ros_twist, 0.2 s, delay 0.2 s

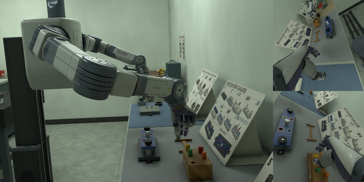R 525 -158 125, 0 0 -100, 51 86 0, 30, tips 15 24 124, 24 69 125, 6 69 125, -10 41 66, -22 39 60. L 410 387 162, 0 0 -100, -43 90 0, 68, tips 15 -5 124, 23 -88 125, 6 -88 125, -10 -40 65, -22 -39 59. Base. Camera 394 -1227 475, -3 99 -16, 100 2 -5

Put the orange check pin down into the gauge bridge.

right_twist: {linear: {x: 0.129, y: -0.168, z: -0.015}, angular: {x: -0.03, y: 0.00, z: -0.30}}
right_gripper: {position: 0.030}
right_thumb: {thumb_x: 0.000, thumb_y: 0.000, thumb_z: 0.000}
right_index: {index_x: 0.000, index_y: 0.000, index_z: 0.000}
right_middle: {middle_x: 0.000, middle_y: 0.000, middle_z: 0.000}
right_ring: {ring_x: 0.000, ring_y: 0.000, ring_z: 0.000}
right_little: {little_x: 0.000, little_y: 0.000, little_z: 0.000}
left_twist: {linear: {x: 0.000, y: 0.000, z: 0.000}, angular: {x: 0.00, y: 0.00, z: 0.00}}
left_gripper: {position: 0.068}
left_thumb: {thumb_x: 0.000, thumb_y: 0.000, thumb_z: 0.000}
left_index: {index_x: 0.000, index_y: 0.000, index_z: 0.000}
left_middle: {middle_x: 0.000, middle_y: 0.000, middle_z: 0.000}
left_ring: {ring_x: 0.000, ring_y: 0.000, ring_z: 0.000}
left_little: {little_x: 0.000, little_y: 0.000, little_z: 0.000}
cmd_vel: {linear: {x: 0.000, y: 0.000}, angular: {z: 0.00}}
